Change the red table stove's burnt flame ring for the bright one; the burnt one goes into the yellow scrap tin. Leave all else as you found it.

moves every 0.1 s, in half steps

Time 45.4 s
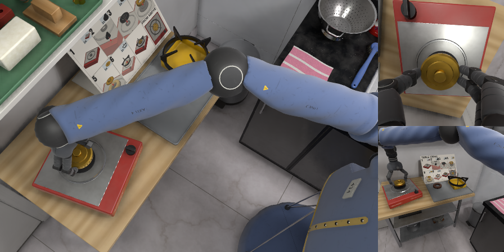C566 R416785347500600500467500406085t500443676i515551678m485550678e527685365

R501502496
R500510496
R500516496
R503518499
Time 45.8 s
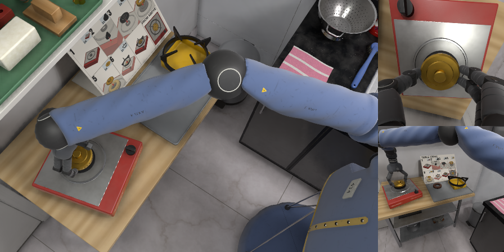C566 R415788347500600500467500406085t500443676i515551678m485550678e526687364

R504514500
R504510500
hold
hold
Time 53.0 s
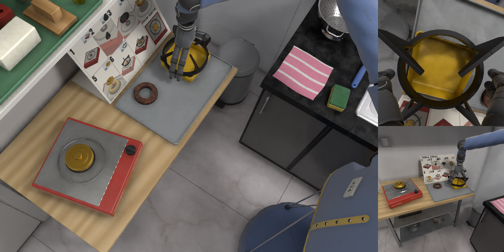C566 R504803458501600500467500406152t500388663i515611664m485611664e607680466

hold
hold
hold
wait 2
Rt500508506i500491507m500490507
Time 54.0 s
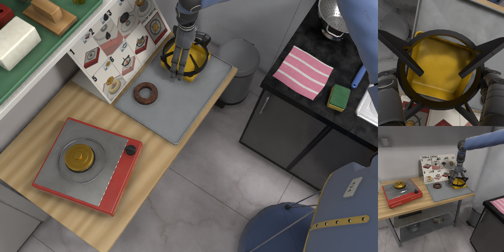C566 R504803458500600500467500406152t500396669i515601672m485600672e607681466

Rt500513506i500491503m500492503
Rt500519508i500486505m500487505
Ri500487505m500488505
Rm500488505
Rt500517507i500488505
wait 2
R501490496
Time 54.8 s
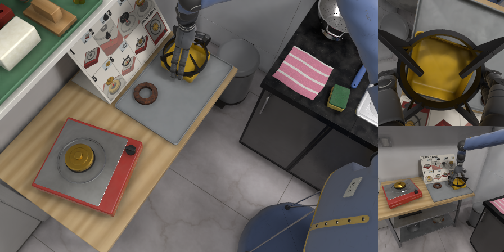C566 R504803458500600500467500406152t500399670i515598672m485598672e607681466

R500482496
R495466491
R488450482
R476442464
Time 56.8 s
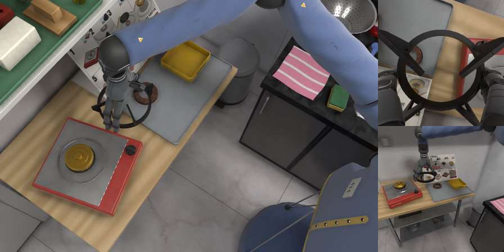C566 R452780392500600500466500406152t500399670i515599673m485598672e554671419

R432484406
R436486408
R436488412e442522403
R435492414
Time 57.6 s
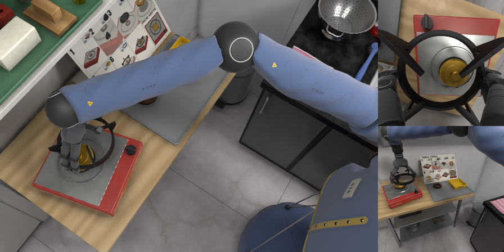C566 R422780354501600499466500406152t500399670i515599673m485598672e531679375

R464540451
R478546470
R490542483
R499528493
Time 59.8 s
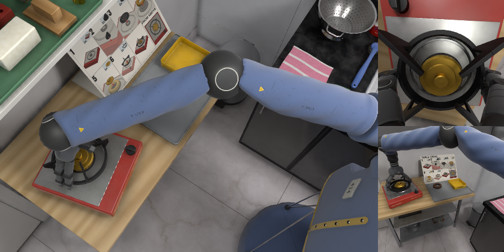C566 R416794347500600500466500406152t500399670i515599673m485598672e525690366

R503514499
R503510499
R503506499
hold
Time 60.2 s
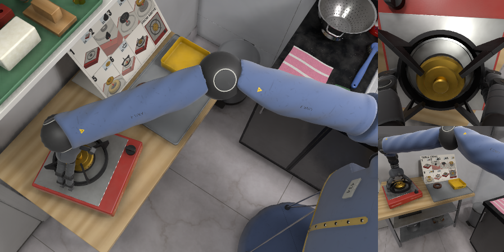C566 R416798347500600500466500406152t500399670i515599673m485598672e525692367

hold
R504496500
hold
hold
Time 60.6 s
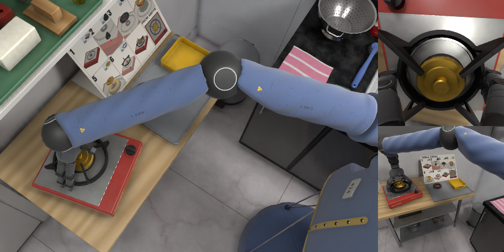C566 R416798347500600499466499406152t500399670i515599673m485598672e525692368

R503496497
R503498497
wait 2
R503500499t500507504i500493503m500494503
R503498499t500501500i500500501m500500501
R503494499t500499499i500502499m500501499
R503490497t500498498i500503498m500503498
R503474497t500496497i500503497m500503497
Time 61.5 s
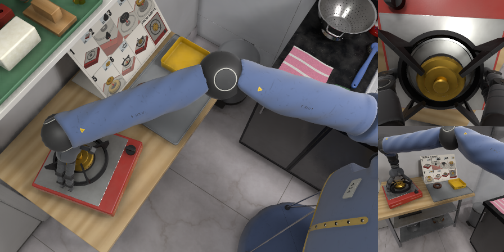C566 R416798347500600499466500406152t500397668i515601672m485600671e525692367

R503458497t500490493i500511492m500511493
R501436496t500487490i500516490m500515491e502474473
R501426496t500489492m500514492
R501424496t500493495i500508495m500509495
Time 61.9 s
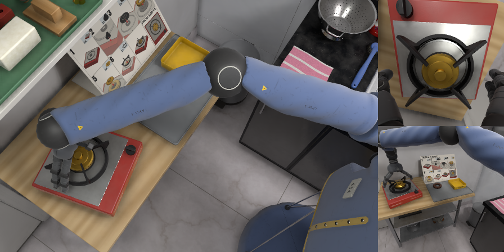C566 R416788347500600500466500406152t500386661i515613664m485612664e526685365

R501436496t500497497m500504497
R501460496
Rt500499499i500501499
hold
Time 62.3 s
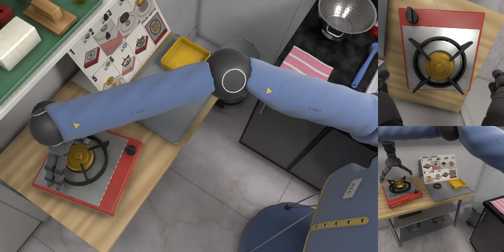C566 R416777346500600500466500406152t500382657i515618661m485618660e527682361

hold
hold
hold
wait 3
R510498506500502500500t500508508i500491506m500491506
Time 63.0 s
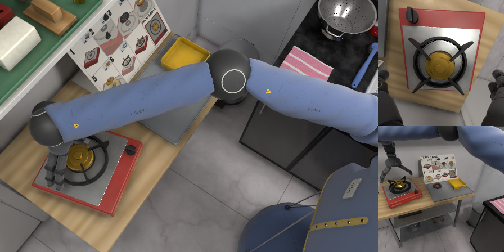C566 R416777347500600500466500406152t500381656i515618660m485618660e527682361

R519498518t500512511i500487509m500487509
R529496540500502500500t500513511i500488508m500488508
R540494555500504500500t500515511i500492506m500491506
R553492571500506500500t500515509i500487508m500487508
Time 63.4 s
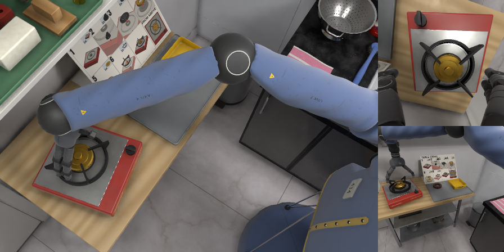C566 R421777354500600500464500407152t500395669i515606669m485605669e531678373

R559494578500506500500t500514507i500486508m500487508e541474603
R563494584498506499500t500513504i500486507m500488507
R565496586498508499500t500507502i500488504m500489504
R562498587498508499500t500502501i500491502m500489502
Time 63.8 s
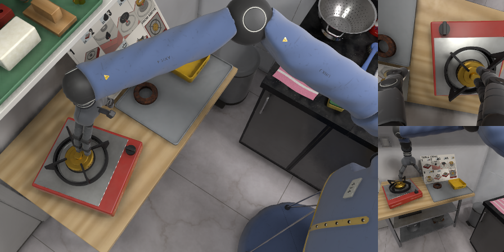C566 R433777371500600500459500409152t500412676i515590677m485591677e541672397

R559500584500508500500t500498500i500487501m500488501e547494581
R560504582501508498500t500502500i500487500m500488500
R561510580501510498500t500507500i500488500m500489500
R559518579500510500500t500511500i500489500m500489500
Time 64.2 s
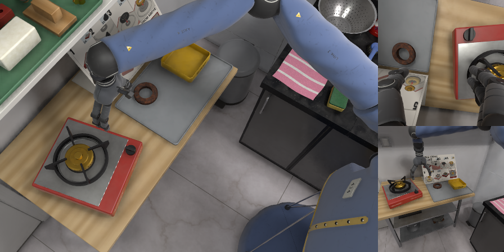C566 R445778389499600500454500411138t500414677i515574678m485575679e552670415

R559528579498508499500t500511500i500489500m500489500e544514574
R556540576498508499500t500510500i500495500m500491500
R552546570500506500500t500509500i500495500m500496500
R549554565501506498500t500509500m500497500
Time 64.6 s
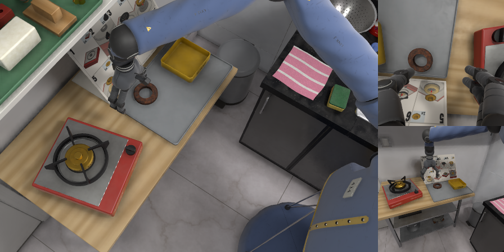C566 R457787406499600499449499414115t500428677i515565678m485564678e562673431

R546556564501506498500t500508500e529534551
R540554555500506500500t500502500i500495500m500495500
R533544546i500499500m500499500
R525530529500502500500t500502500i500498500m500498500
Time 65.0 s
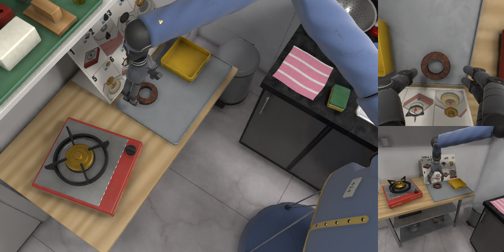C566 R465798418499600499446499416106t500433677i515561678m485561678e569679441

R515516517t500510500i500494500m500494500
R506504507502502501500t500503500i500502500m500502500
Ri500503500
hold
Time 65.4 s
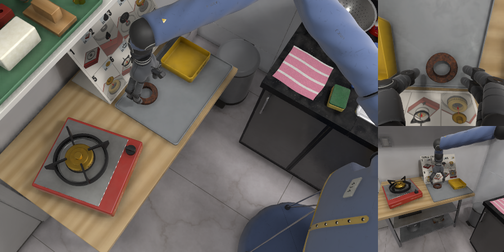C566 R467801421499600499445499417099t500438677i515560678m485559679e571681443

hold
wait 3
R500496496
hold
R499496497
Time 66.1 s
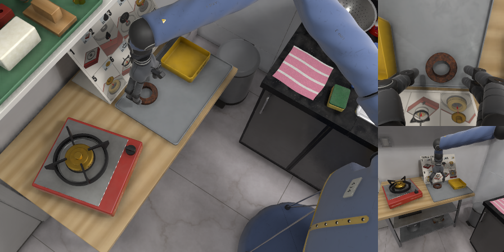C566 R467800421499600499445499417104t500436677i515562678m485562678e570681443

hold
hold
R500510496
R498524495e485518494
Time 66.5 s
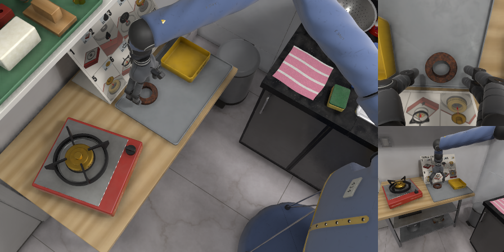C566 R466802420499600499445499417104t500436677i515562678m485562678e570681443

R498534495
R499532497500500500500
R501528498
R501522498
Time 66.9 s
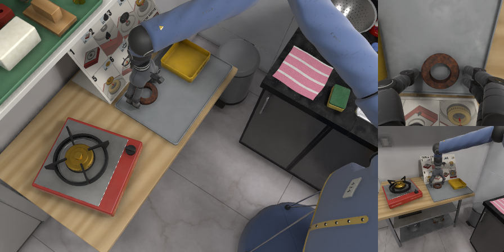C566 R466808420500600499445499417104t500436677i515562678m485562678e568685442

R501512496
hold
hold
hold
Rt500505500i500496500m500497500
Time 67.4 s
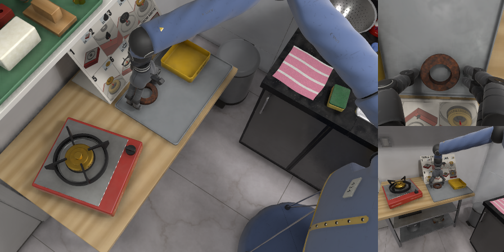C566 R466810420499600499445499417104t500436677i515562678m485562678e568686443

Rt500513500i500488500m500489500
hold
R501498498t500499500i500501500m500501500
Rt500502500i500500501m500501500
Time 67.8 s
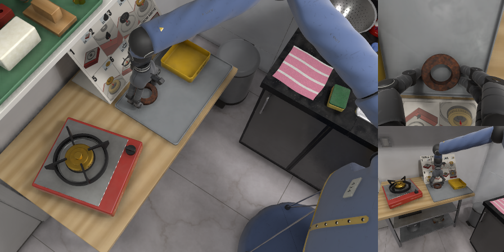C566 R466810420500600499445499417089t500443677i515554678m485555678e568686443

Rt500508499i500494500m500496500
Rt500517498i500487499m500488499
Ri500487499
Rt500517499i500485499m500486499
Ri500484499m500485499
hold
Rt500517498
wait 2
R501490498
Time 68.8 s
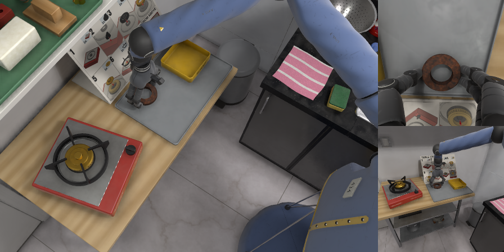C566 R466810420499600499445499417085t500446677i515553678m485554678e568686443

R503478499500502500500
R504456501500508500500
R508440507500514500500e511474500
R519430516500520500500
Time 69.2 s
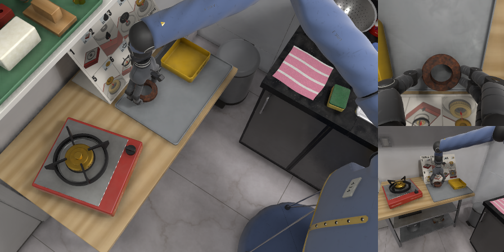C566 R467803421499600499440499420085t500446677i515553678m485554678e570683443

R532436528500526500500
R546454542500532500500
R556474555501534498500
R562488559501536498500e555504541
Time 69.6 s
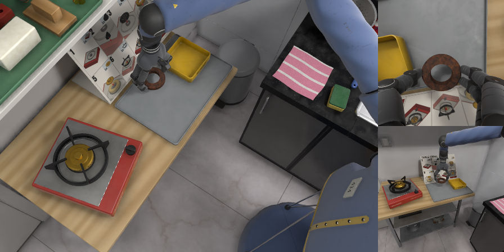C566 R475794430499600499425499434085t500446677i515553678m485554678e581679450

R566494561501536498500
R570496562500536500500
R568496566500536500500e564514545
R569498569501536498500
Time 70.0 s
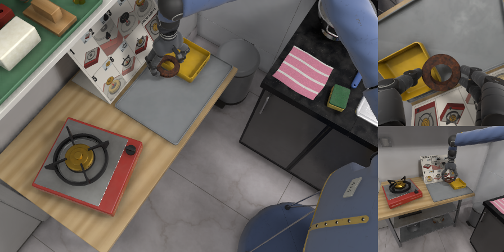C566 R488794442499600499412498453085t500446677i515553678m485554678e595681460

R569498564501534498500
R566500556501528498500e560516533
R556498548500522500500
R539496531500514500500
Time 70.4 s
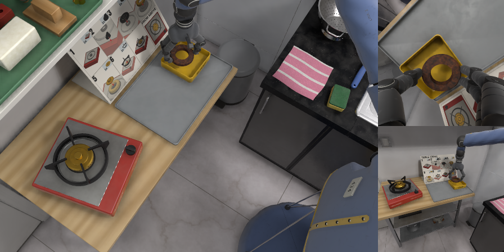C566 R502795456499600500403499476085t500446677i515553678m485554678e609683468

R524496516501508498500
R509496506
R503496499
hold
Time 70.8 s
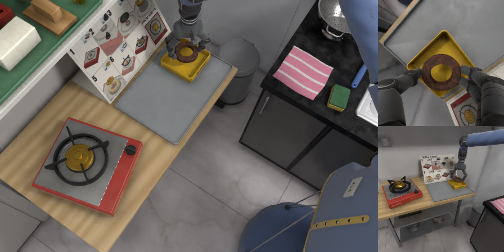C566 R505795459500600500402500480085t500446677i515553678m485554678e612684469

hold
hold
R503516497
R506536496e496520505
R506550496
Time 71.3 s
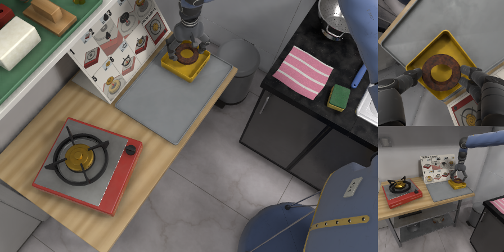C566 R506799459500600500402500479085t500446677i515553678m485554678e612685469

R503548497
R501544496
R501534496
R501516496
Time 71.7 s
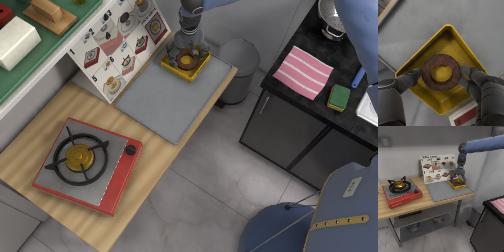C566 R506809459500600500402500479085t500446677i515553678m485554678e610690470

hold
hold
Rt500513499i500490499m500490499
Rt500504500i500496500m500497500
R503496499t500499500i500501500m500501500e496498499
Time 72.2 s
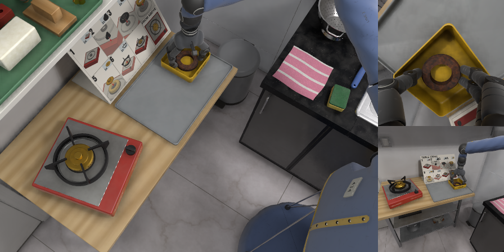C566 R506809459499600500402499480087t500444676i515553678m485554678e611691471

R503490499t500498500i500502500m500502500
R501468498t500497500i500503500m500503500
R499440497500500500500t500496500i500504500m500504500
R505410493i500504500e512460492
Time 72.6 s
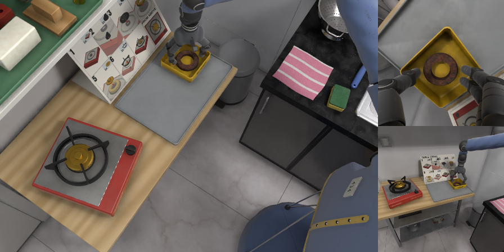C566 R506802459499600500402499479094t500441677i515557678m485557678e612688470

R516396487
R542408470
R569432452e558476510
R590452441
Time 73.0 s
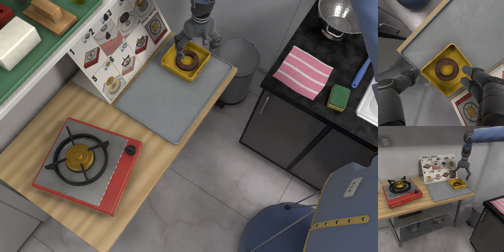C566 R516785452498600500402498479097t500439676i515558678m485559678e621679471

R592458438e570486513
R580468446e558470502
R561474455e543466496
R535484473
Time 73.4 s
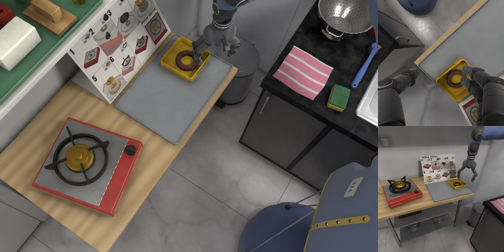C566 R530779443498600500402498479097t500439676i515558678m485559678e634673472

hold
hold
R501498498
hold
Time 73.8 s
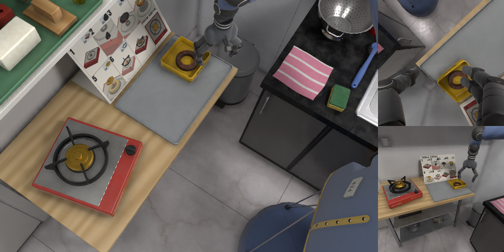C566 R532779442499600500402499480097t500439676i515558678m485559678e635673472

hold
hold
R503496497
hold
R501496496
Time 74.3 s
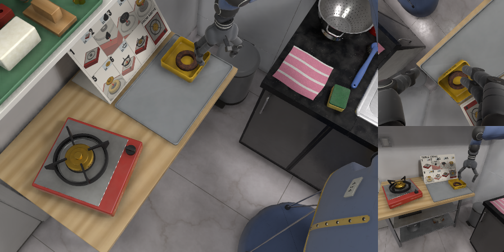C566 R532778442499600499402499480097t500439676i515558678m485559678e635673472

hold
hold
hold
hold
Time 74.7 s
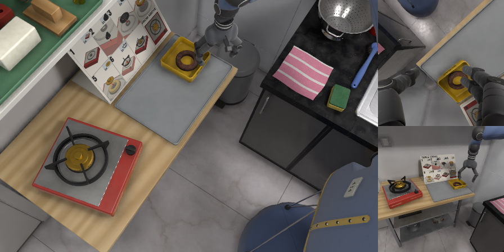C566 R532778442499600499402499479097t500439676i515558678m485559678e635673472

hold
hold
hold
hold
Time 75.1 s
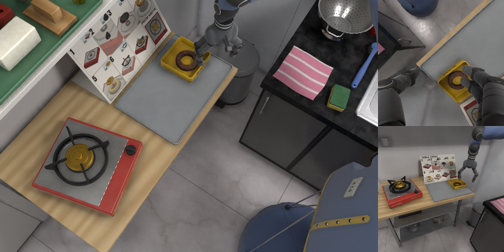C566 R532778442499600499402499479097t500439676i515558678m485559678e635673472

done
